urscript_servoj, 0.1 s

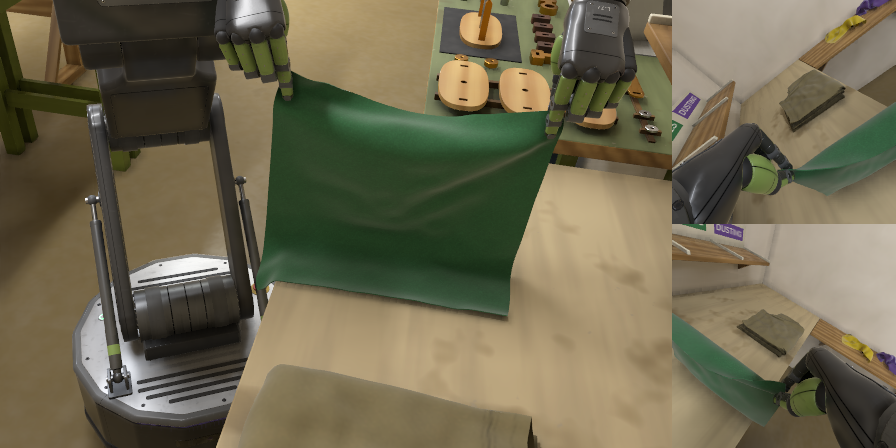R joints 121 -1 -100 111 75 -84 136, 388 115 1034, 13 24 -96, 96 -28 6, 0, tips 15 39 125, 17 51 125, 6 45 63, -10 43 56, -22 42 51. L joints 96 70 -82 85 103 -65 -14, 537 387 1032, 3 -7 -100, -88 47 -5, 0, tips 14 -38 125, 17 -49 125, 6 -45 63, -10 -43 56, -22 -42 51. Torso joints 383. Base. Camera 1055 -69 1383, -73 29 -62, 32 95 6
servoj([2.1154, -0.0181, -1.7407, 1.9456, 1.3119, -1.4723, 2.3691]) # right
rq_move(255) # right
set_thumb([0.015, 0.039, 0.125]) # right
set_index([0.017, 0.051, 0.125]) # right
set_middle([0.006, 0.045, 0.063]) # right
set_ring([-0.010, 0.043, 0.056]) # right
set_little([-0.022, 0.042, 0.051]) # right
servoj([1.6685, 1.2302, -1.4342, 1.4793, 1.7899, -1.1296, -0.2477]) # left
rq_move(255) # left
set_thumb([0.014, -0.038, 0.125]) # left
set_index([0.017, -0.049, 0.125]) # left
set_middle([0.006, -0.045, 0.063]) # left
set_ring([-0.010, -0.043, 0.056]) # left
set_little([-0.022, -0.042, 0.051]) # left
set_torso([0.383])
set_base([0.000, 0.000, 0.0000])

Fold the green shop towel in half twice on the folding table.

servoj([2.0443, -0.0580, -1.7067, 1.9658, 1.2648, -1.5467, 2.4207]) # right
set_thumb([0.017, 0.055, 0.120]) # right
set_index([0.019, 0.038, 0.121]) # right
servoj([1.6372, 1.2942, -1.4418, 1.5352, 1.8012, -1.0968, -0.2664]) # left
set_thumb([0.016, -0.055, 0.120]) # left
set_index([0.019, -0.036, 0.120]) # left
